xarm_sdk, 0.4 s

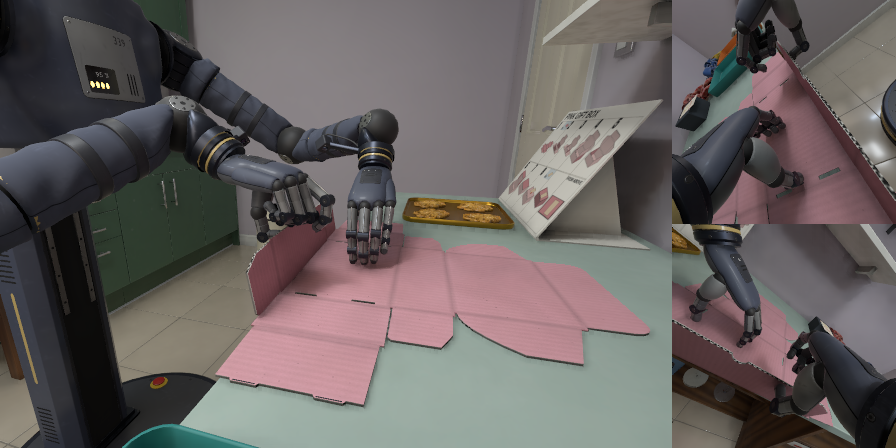R 484 -91 864, 33 -1 -94, 94 -4 33, 28, tips 16 17 106, 16 76 108, 6 44 74, -10 40 66, -22 40 60. L 549 34 817, 2 -1 -100, -2 100 -1, 77, tips 16 -2 125, 21 -93 125, 3 -94 125, -12 -94 122, -28 -95 107. Base. Camera 633 -507 1011, -22 94 -27, 97 24 1
right.set_servo_cartesian([483.7, -91.1, 864.4, 160.8, -0.4, 87.7])
right.set_gripper_position(244)
right.move_thumb(15.9, 17.5, 106.4)
right.move_index(16.0, 76.4, 107.9)
right.move_middle(6.1, 43.7, 74.1)
right.move_ring(-10.1, 40.4, 66.3)
right.move_little(-21.6, 39.5, 59.8)
left.set_servo_cartesian([548.8, 33.7, 817.1, -179.5, 1.0, -178.6])
left.set_gripper_position(683)
left.move_thumb(15.9, -1.5, 124.6)
left.move_index(20.7, -93.2, 125.4)
left.move_middle(3.0, -94.1, 125.4)
left.move_ring(-12.4, -94.4, 121.8)
left.move_little(-27.8, -95.2, 106.9)
base.move(0.0, 0.0, 0.0)

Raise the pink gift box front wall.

right.set_servo_cartesian([501.6, -92.2, 864.0, 162.3, -0.3, 87.2])
right.set_gripper_position(225)
right.move_thumb(15.9, 19.2, 104.7)
right.move_index(15.9, 76.3, 107.9)
right.move_middle(6.1, 43.7, 74.2)
right.move_ring(-10.1, 40.4, 66.4)
right.move_little(-21.4, 39.5, 59.8)
left.set_servo_cartesian([547.0, 34.9, 809.8, -180.2, 0.4, -178.8])
left.set_gripper_position(703)
left.move_thumb(14.5, 0.3, 124.6)
left.move_index(20.8, -93.0, 125.4)
left.move_middle(4.2, -96.2, 126.3)
left.move_ring(-12.5, -94.8, 121.8)
left.move_little(-27.8, -95.2, 107.1)
